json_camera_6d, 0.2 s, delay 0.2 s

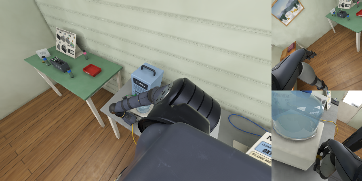R -17 230 870, 14 42 89, 87 38 -32, 1, tips 13 36 105, 18 58 108, 6 45 63, -10 43 56, -22 42 51. L -438 221 169, 0 64 77, 85 41 -34, 96, tips 15 12 123, 21 -106 124, 4 -106 125, -13 -107 122, -28 -104 102. Base. Head -58 50. Camera 845, 0 -65 -76
{"right": {"position": [-0.017, 0.230, 0.870], "rotation": [0.479, -0.820, 0.314, 0.867, 0.384, -0.318], "gripper": 0.001, "thumb": [0.013, 0.036, 0.105], "index": [0.018, 0.058, 0.108], "middle": [0.006, 0.045, 0.063], "ring": [-0.010, 0.043, 0.056], "little": [-0.022, 0.042, 0.051]}, "left": {"position": [-0.438, 0.221, 0.169], "rotation": [0.531, -0.649, 0.545, 0.847, 0.406, -0.342], "gripper": 0.096, "thumb": [0.015, 0.012, 0.123], "index": [0.021, -0.106, 0.124], "middle": [0.004, -0.106, 0.125], "ring": [-0.013, -0.107, 0.122], "little": [-0.028, -0.104, 0.102]}, "base": [0.000, 0.000, 0.000], "head": [-1.011, 0.872]}

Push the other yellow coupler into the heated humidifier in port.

{"right": {"position": [-0.009, 0.221, 0.881], "rotation": [0.511, -0.806, 0.299, 0.846, 0.408, -0.344], "gripper": 0.000, "thumb": [0.021, 0.058, 0.091], "index": [0.023, 0.035, 0.092], "middle": [0.006, 0.045, 0.064], "ring": [-0.011, 0.043, 0.055], "little": [-0.021, 0.041, 0.051]}, "left": {"position": [-0.436, 0.217, 0.171], "rotation": [0.531, -0.646, 0.548, 0.847, 0.406, -0.342], "gripper": 0.096, "thumb": [0.015, 0.012, 0.123], "index": [0.021, -0.106, 0.124], "middle": [0.004, -0.106, 0.125], "ring": [-0.013, -0.107, 0.122], "little": [-0.028, -0.104, 0.102]}, "base": [0.000, 0.000, 0.000], "head": [-1.008, 0.871]}
